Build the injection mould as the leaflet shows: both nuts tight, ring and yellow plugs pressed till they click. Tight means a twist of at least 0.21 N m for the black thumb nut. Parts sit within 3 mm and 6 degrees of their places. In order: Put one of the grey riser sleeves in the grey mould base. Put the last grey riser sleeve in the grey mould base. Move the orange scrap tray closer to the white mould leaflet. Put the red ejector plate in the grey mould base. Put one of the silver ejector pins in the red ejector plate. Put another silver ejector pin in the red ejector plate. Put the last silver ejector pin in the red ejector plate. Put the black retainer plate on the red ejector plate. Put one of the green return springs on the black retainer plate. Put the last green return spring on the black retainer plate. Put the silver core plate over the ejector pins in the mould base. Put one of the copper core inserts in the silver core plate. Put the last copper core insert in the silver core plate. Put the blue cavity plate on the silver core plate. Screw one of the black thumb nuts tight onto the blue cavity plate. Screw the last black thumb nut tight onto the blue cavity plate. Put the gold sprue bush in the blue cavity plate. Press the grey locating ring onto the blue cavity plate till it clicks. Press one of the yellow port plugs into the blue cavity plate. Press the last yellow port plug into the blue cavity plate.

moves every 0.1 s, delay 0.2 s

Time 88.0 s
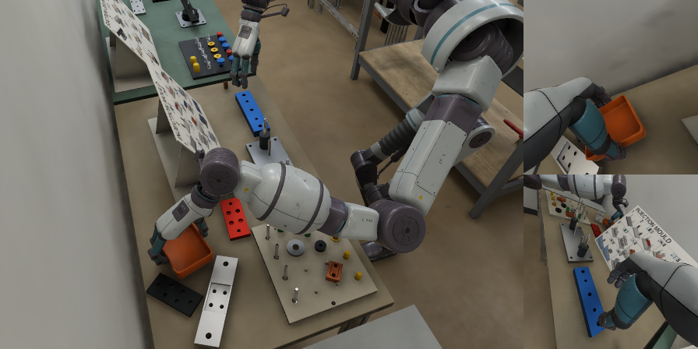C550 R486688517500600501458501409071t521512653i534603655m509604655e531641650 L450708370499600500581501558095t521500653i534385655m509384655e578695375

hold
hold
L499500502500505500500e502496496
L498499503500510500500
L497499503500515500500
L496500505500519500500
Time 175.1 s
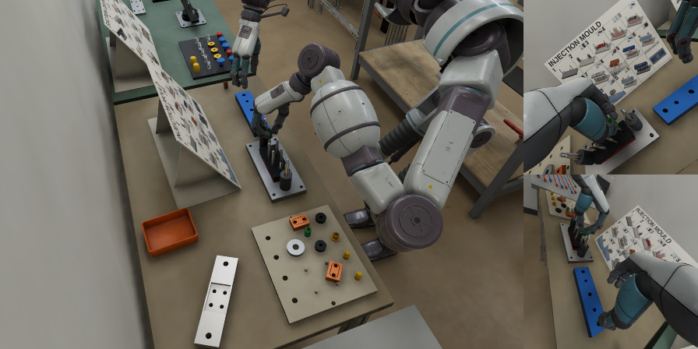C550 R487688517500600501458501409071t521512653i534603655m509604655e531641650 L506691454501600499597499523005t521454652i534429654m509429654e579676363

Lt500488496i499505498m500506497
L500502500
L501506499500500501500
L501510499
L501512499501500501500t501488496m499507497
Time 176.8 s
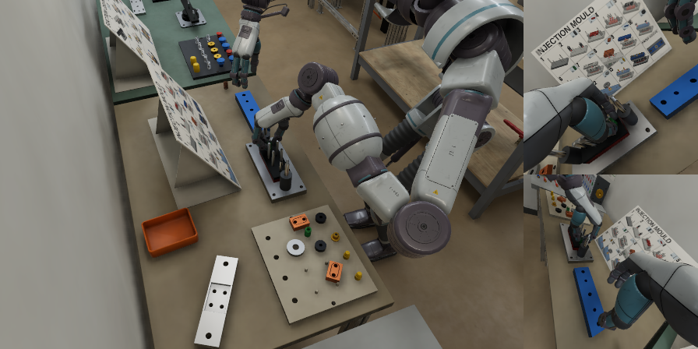C550 R486688517500600501458501409071t521512653i534603655m509604655e531641650 L506704454500600500597500523005t522454652i533429654m508429654e585681362

hold
Lt500501500i500499500m500499500
Li500499500m500499500
Lt500505500i500494500m500495500
Lt500508500i500492500m500492500
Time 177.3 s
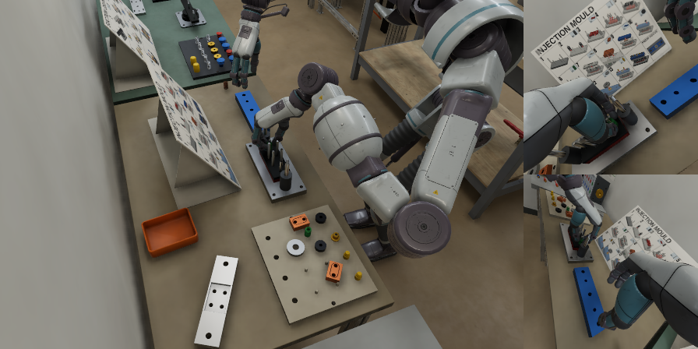C550 R486688517500600501458501409071t521512653i534603655m509604655e531641650 L506704454500600500597500523009t521456653i533427654m508427654e585681362

hold
Lt500504500i500497500m500497500
L500493500
L500480500
L500463499i500500501
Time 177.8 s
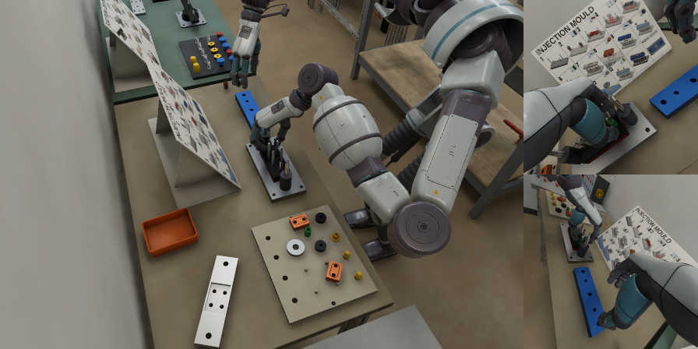C550 R486688517500600501458501409071t521512653i534603655m509604655e531641650 L506704454500600500597500523024t521464653i534420654m509420654e585681362

L501450497e482479500
L504446490500499500500e487473495
L507450479500497500500e500462485
L512466465500494499500e521459474
L516487453500493499500e544467469
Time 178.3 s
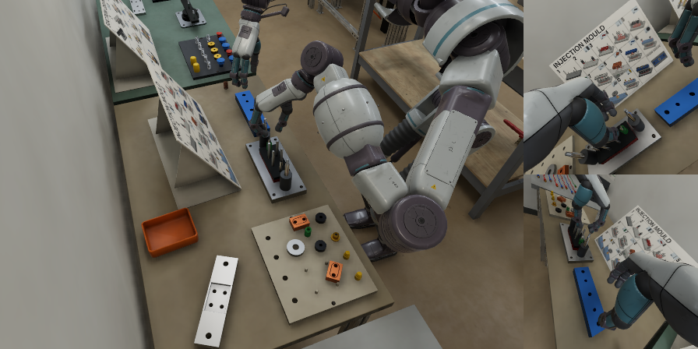C550 R486688518500600501458501409071t521512653i534603655m509604655e531641650 L507683451499600500597501524024t521464653i534420655m509420654e580669360

L519505446500492499500e560479469
L519511443500492500500e567478472
L519511444500491500500
L519510444500491500500
L520511445500491499500
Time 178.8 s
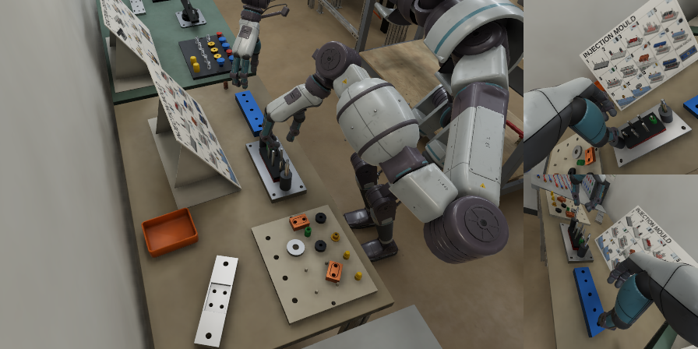C550 R487688517500600500458500409071t521512653i534603655m509604655e531641650 L515680427500600500593500536024t521464653i534420655m509420654e609655345

L520511444500492499500
L519511444500492500500
L519511444500491500500
L518513448500492500500
L516518453500493500500
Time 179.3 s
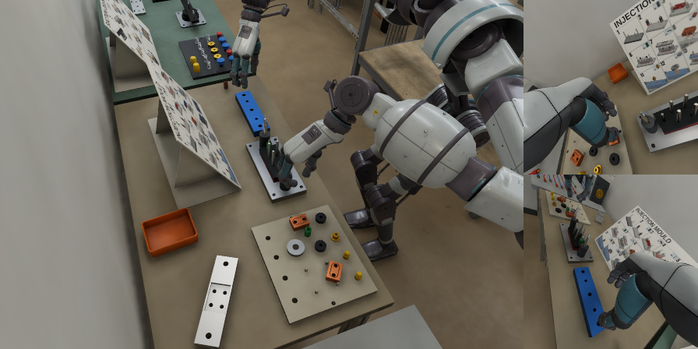C550 R487688517500600500458500409071t521512653i534603655m509604655e531641650 L525686400501600500587499549024t521464653i534420655m509420654e641636340

L512523464499495500500
L508528477499496500500
L503526489
L501521496500499500500
L500512499
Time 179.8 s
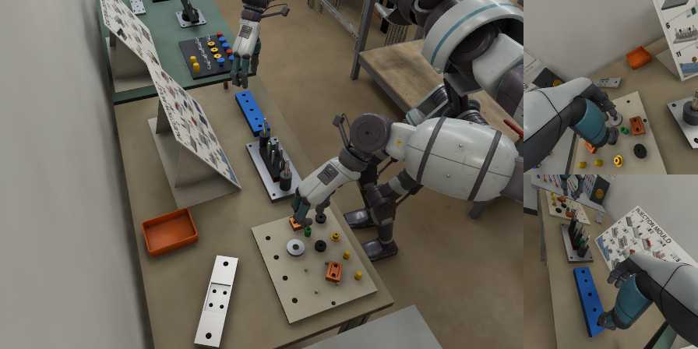C550 R487688518500600500458500409071t521512653i534603655m509604655e531641650 L532696381501600500582499558024t521464653i534420655m509420654e654623342

hold
hold
hold
hold
hold
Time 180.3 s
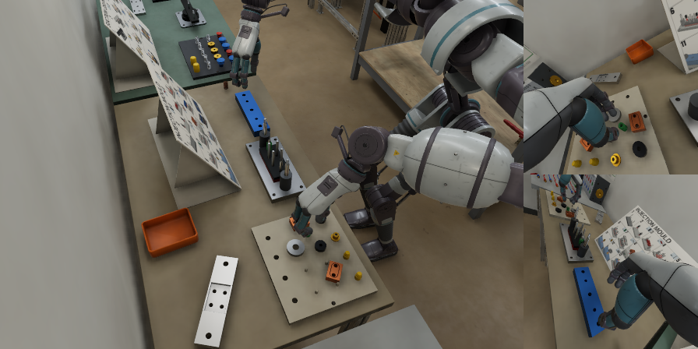C550 R487688517500600501458501409071t521512653i534603655m509604655e531641650 L532701381501600500581499558024t521464653i534420655m509420654e653624342

L497513504
L495526508i500503500
L496530507t500496501i500506500m501504501
L498522502t500493501i500506500m501508501
L500512500i500506499m500504500
Lt500495500i500505500m500505500
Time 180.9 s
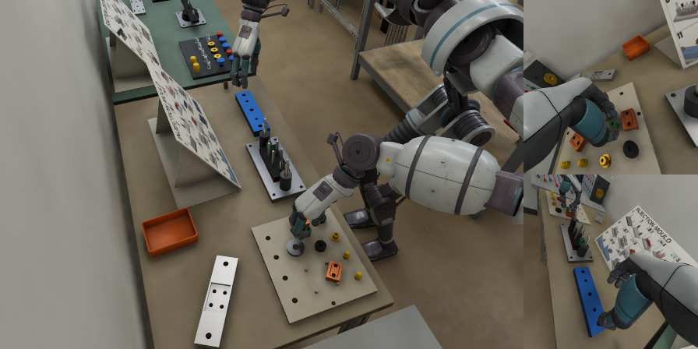C550 R486688517500600501458501409071t521512653i534603655m509604655e531641650 L531710383501600500581499558017t521461654i534425655m509423655e649630341

L501500501t500497499i500503499m500503499
Lt501487496i499506498m500508497
Lt502483494i499507497m499509496
Lt501485495m499507497
Lt501487496
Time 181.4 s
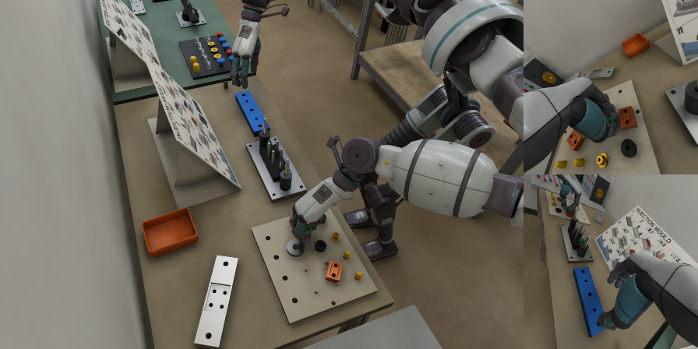C550 R486688517500600501458501409071t521512653i534603655m509604655e531641650 L531711383501600500581499558006t522455653i534429654m509428654e649630341

Lt501489496
hold
L500496500t501490497
L500489500m500505498
L500483500
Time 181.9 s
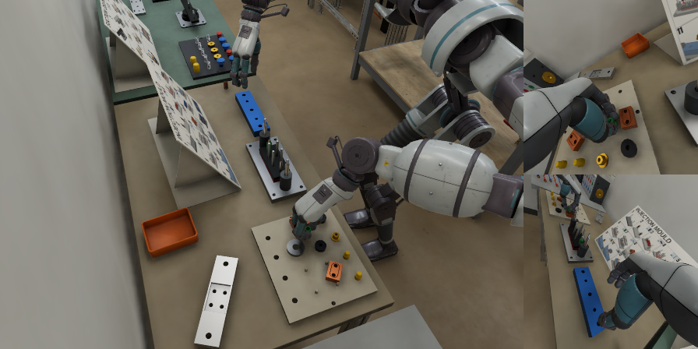C550 R486688517500600501458501409071t521512653i534603655m509604655e531641650 L531711383501600500581499558005t522454652i534430654m509429654e649630341

L500481500
L500485500
hold
hold
hold
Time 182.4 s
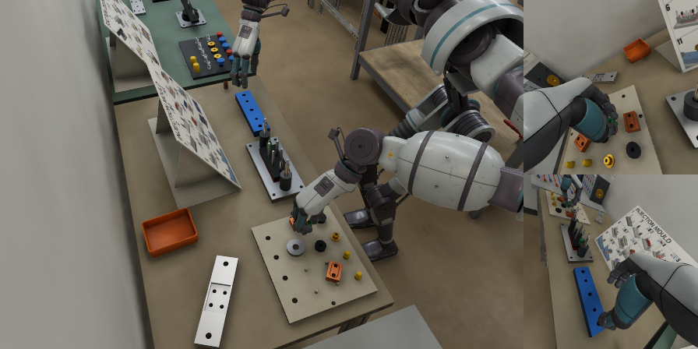C550 R487688518500600501458500409071t521512653i534603655m509604655e531641650 L531704383501600500581499558005t521455653i534430654m509429654e651627341

Lt501490497i499505499
L500498501
L499489506t501491497
L496479513
L491473526500502500500
L487471538500503500500
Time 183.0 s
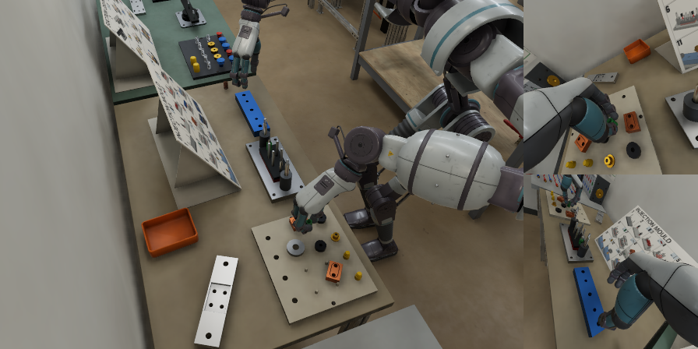C550 R487688517500600501458501409071t521512653i534603655m509604655e531641650 L530701384501600500581499558005t522455653i534430654m509429654e650628341

L485471544500504500500
L484471546500504500500t501489497e449540502
L484472546500503499500t501488497i498506498m499506498e442539504
L484471547500503499500
L485472547500504499500
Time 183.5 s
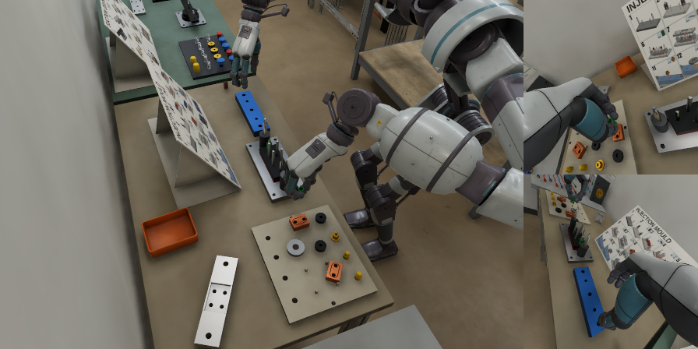C550 R486688517500600501458501409071t521512653i534603655m509604655e531641650 L524687403500600500584500554005t521455653i534430654m509429654e629646341

L485473547500504499500t501490497i499505498m500505498
L485482546500503499500t501492497i499504498m500504498
L486494543500503499500t501494498i500503499e443512519
L490515530m500503499e469502510
L495531515t501492497i499504498m500504498e493503503
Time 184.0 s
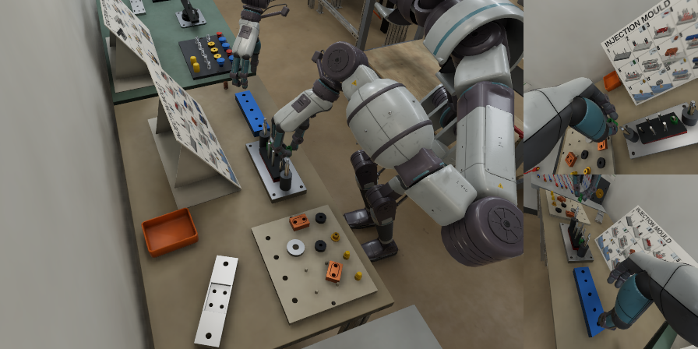C550 R486688517500600501458501409071t521512653i534603655m509604655e531641650 L516675426501600500587499549005t521455653i533430654m509429654e597659349

L499537505500501500500t500490497i499505498
L500531501i499506498m500505498
L500523500t501487496i499507498m500507497
L500515500t502485496i498508498m500508497
L500508500
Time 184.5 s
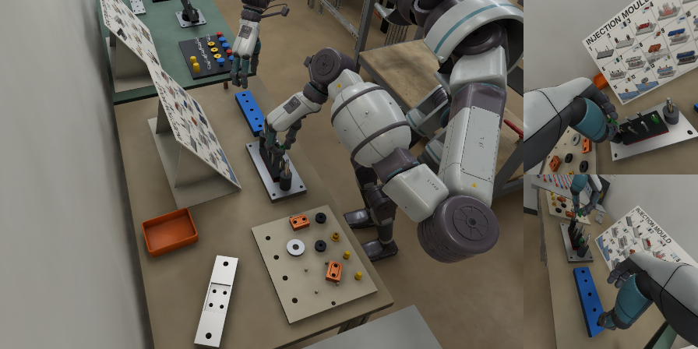C550 R487688517500600501458501409071t521512653i534603655m509604655e531641650 L514688432501600500588499547005t521455653i534430654m509429654e596662350

Lt501487496i498507498m499507497
Lt501489497i499505498m499506498
Lt500492497i499504498m500504498
Lt500496499i500502499m500503499
Lt500498499i500501499m500502499
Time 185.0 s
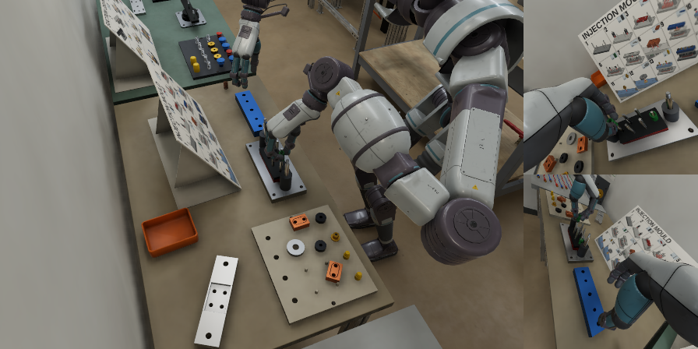C550 R487688517500600501458501409071t521512653i534603655m509604655e531641650 L514691432501600500588499547005t521455653i534430654m509429655e597663350

hold
hold
L500504500t501494499i499503500
L499508500t501491498i499504499m500504498
L499512500t501490498i499505499m500505498
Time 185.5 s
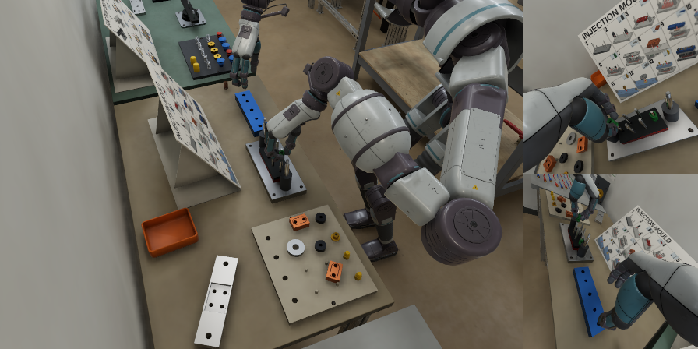C550 R486688517500600501458501409071t521512653i534603655m509604655e531641650 L514691432501600500588499547007t521456653i534430654m509429655e598663350

L499513500t501492498
L500518500t500494498i499503499m500504498
L500522500t500496498i499502499m500503498
L500521500t500497499m500502499
L500514500t500497499i500501499
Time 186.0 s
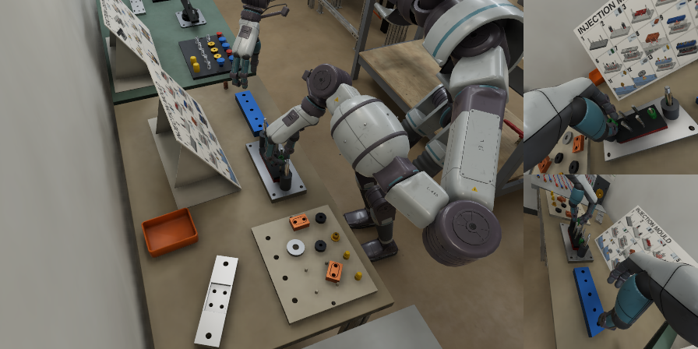C550 R486688517500600501458500409071t521512653i534603655m509604655e531641650 L514699432501600500588499547006t521456653i534430654m509429654e600666351

L500507500t501494498i500503499m500503499
Lt501490497i499504499m500504498
Lt501489497m500505498
Lt501488497i499505499
Li499505498
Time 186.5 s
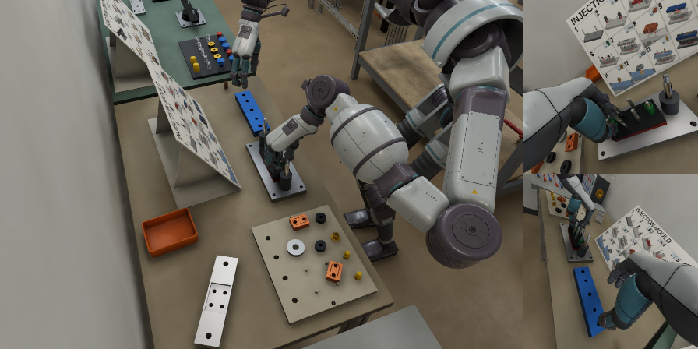C550 R486688517500600501458501409071t521512653i534603655m509604655e531641650 L514704432501600500588499547006t521456653i534430654m509429654e601668351

Lt500495499i499503499m500503499
L500501500t500501500i499500500m500501500
Li500499500m500499500e500496499
L500501500t500501500i500499500
Li500499500m500498500
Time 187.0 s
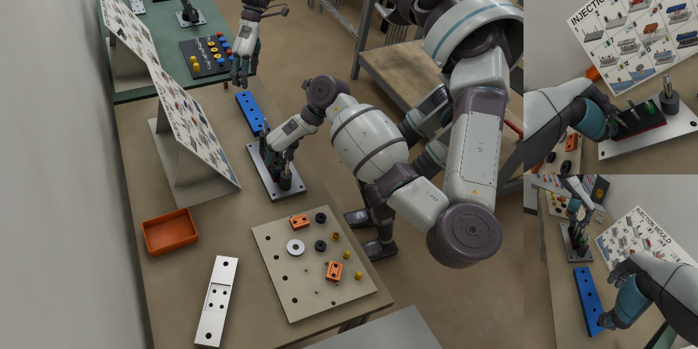C550 R486688517500600501458501409071t521512653i534603655m509604655e531641650 L514704432501600500588499547007t521457653i533430655m509429655e601667351

Lt500501500i500498500
Lt500505500i500494500m500494500
Lt500508499i500491499m500492499
Lt500506500i500493500m500493500
Lt500503500m500497500
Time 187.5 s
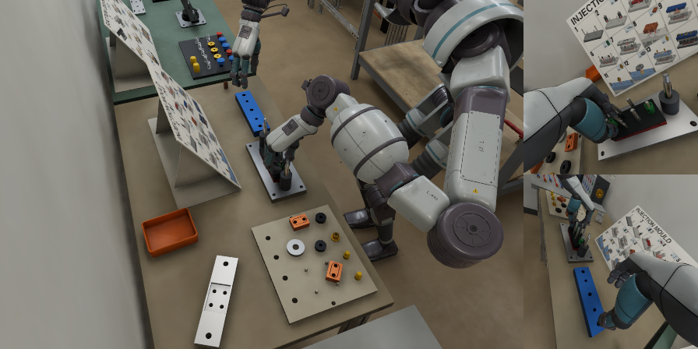C550 R486688517500600501458501409071t521512653i534603655m509604655e531641650 L514704432501600500588499547015t521460653i533425654m509424654e601667350

L500498500
L500487500
L500473500t500501500i500499500m500499500
L499457498t500505500i500495500m500495500
L497449493500501500500t500508500i500492500m500492500
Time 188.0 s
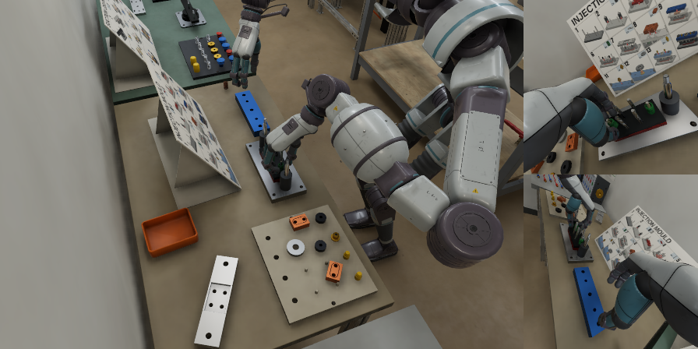C550 R486688517500600501458501409071t521512653i534603655m509604655e531641650 L514701432501600500588499547024t521464653i533420654m509420654e600665350

L493450483500504499500t501511500i500489500m500489500e501474493
L488459472500506499500t501511500i500489500m500489500e513471489
L483480459500507500500t500512500i500488500m500489500
L480500451500509500500t500512500i500489500m500489500
L479513447500510500500t500509500i500491500m500491500
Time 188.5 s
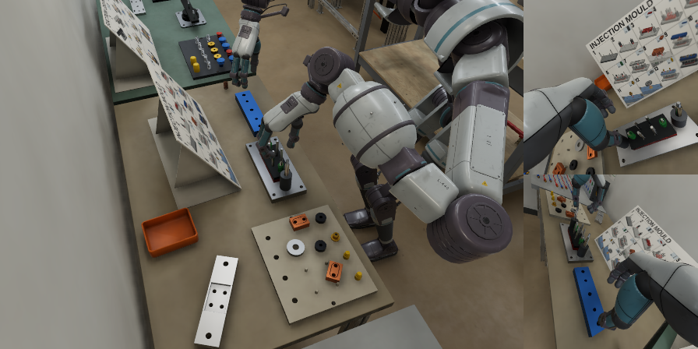C550 R486688518500600500458500409071t521512653i534603655m509604655e531641650 L510679424502600500591499542050t522477653i533407655m509407654e603654346

L478516447501510501500
L478518448501509501500
L478517448500509501500t500501500
L478517448500510501500
L479517447500510502500
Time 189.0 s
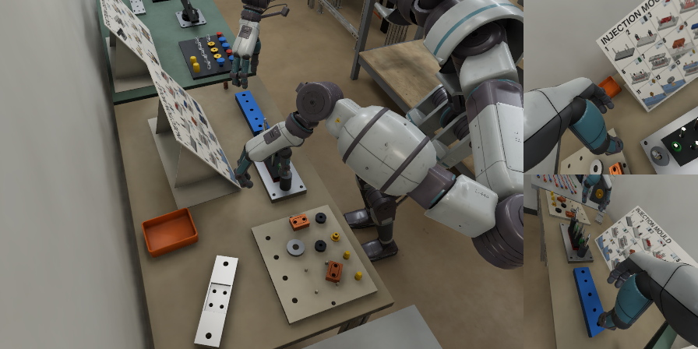C550 R487688517500600500458500409071t521512653i534603655m509604655e531641650 L500685399503600500596497527070t521487653i534396655m509396654e619649342

L479518447500509502500e512494498
L479518447500509501500
L478518448500510501500
L478518448500510501500
L478518448500509501500
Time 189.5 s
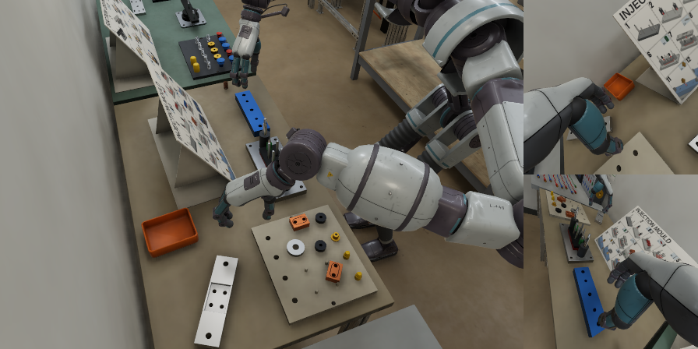C550 R487688517500600501458500409071t521512653i534603655m509604655e531641650 L489693373502600500600498510071t521488653i534396655m509396654e623648342

L479518449500509501500
L480516452499509501500
L482514457499508501500
L485512464499506501500
L488512472499505500500e485506504
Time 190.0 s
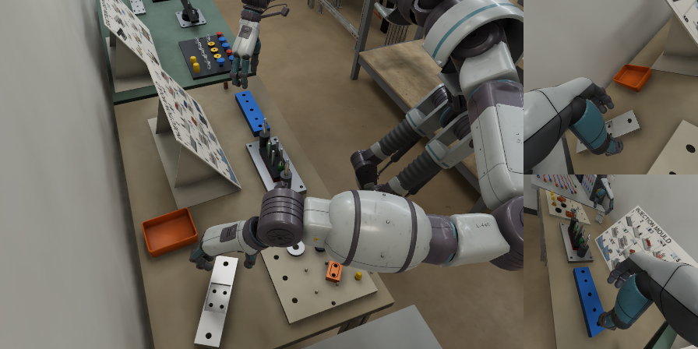C550 R487688517500600501458501409071t521512653i534603655m509604655e531641650 L479701348501600500600499493071t521488653i534396655m509396654e616654344

L492510481499503500500
L495508488499502500500
L498504495
hold
L500500500
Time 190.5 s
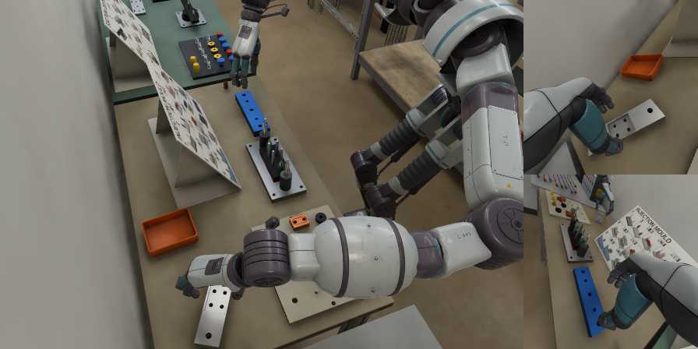C550 R486688517500600501458501409071t521512653i534603655m509604655e531641650 L474706336501600500599499486071t521488653i534396655m509396654e610656345

hold
hold
L500508503501500500500
L501517506
L501524506
L500523503t500498500i500502500m500502500
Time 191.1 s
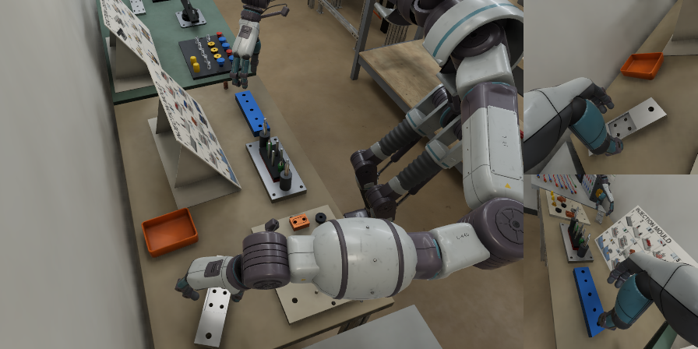C550 R487688517500600501458500409071t521512653i534603655m509604655e531641650 L474708337501600500599499486071t521488653i534396655m509396654e611657345

L500518501t500495500i500505500m500505500
L500512500t500495500
Lt500495500i500505500m500505500
Lt500496500i500505500m500505500
Lt500496500i500505500m500505500
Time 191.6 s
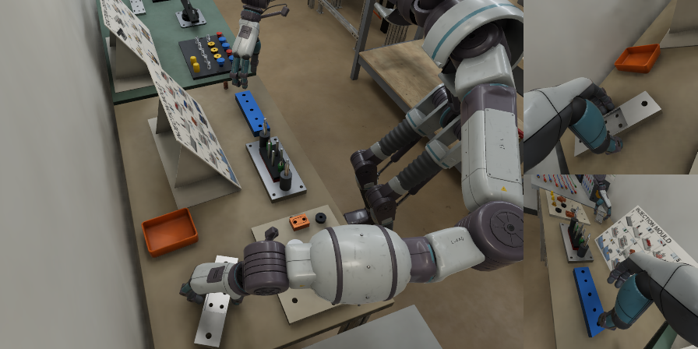C550 R486688517500600501458501409071t521512653i534603655m509604655e531641650 L475717338501600500599499486063t521484653i533401655m509401654e611660346

Lt500496500i500505500m500505500
Lt500496500i501500500m499500500
Lt500501500i500499500
Lt501488498i499506499m499506498
Lt502475495i498514498m500514497
Lt503464491i498519497m500518495
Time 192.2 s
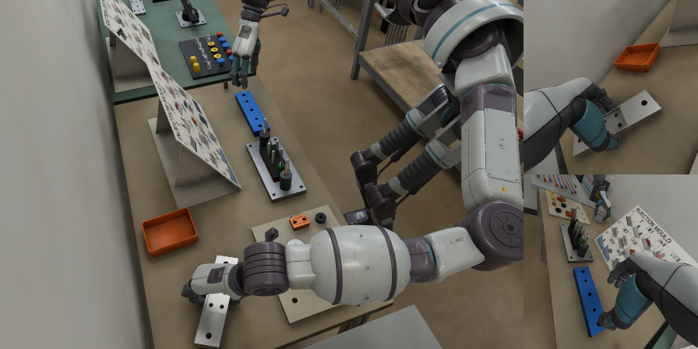C550 R487688517500600501458501409071t521512653i534603655m509604655e531641650 L475717338501600500599499486052t522478653i533405654m509405654e611660346

hold
L500500500t503464490i499519496m499518495
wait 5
L500493500
L500485500
L500479500
L500478500
L500483501
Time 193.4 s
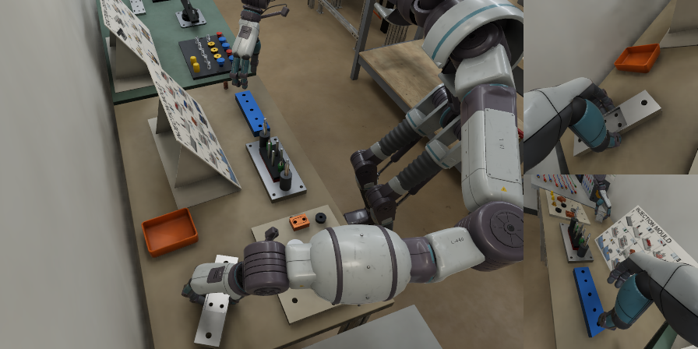C550 R486688517500600501458501409071t521512653i534603655m509604655e531641650 L474714338501600500599499486050t522476653i534407655m509406654e611659346

hold
hold
hold
L504494512500499500500
L509489525500497500500e513489495
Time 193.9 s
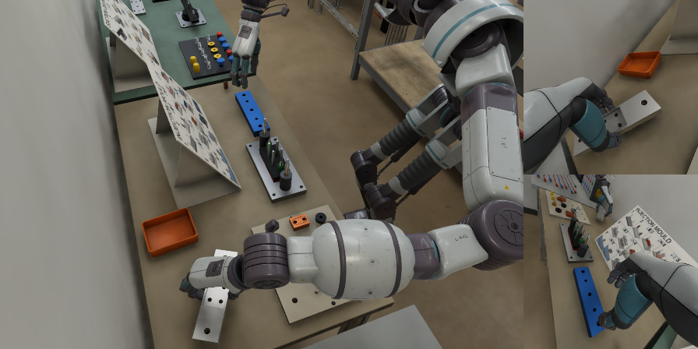C550 R486688517500600501458501409071t521512653i534603655m509604655e531641650 L474710338501600500599499486050t522476653i534407655m509406654e611658345

L514483540500495500500
L517480548500493500500
L518479553500493500500
L518480552500493500500
L518480552501493500500
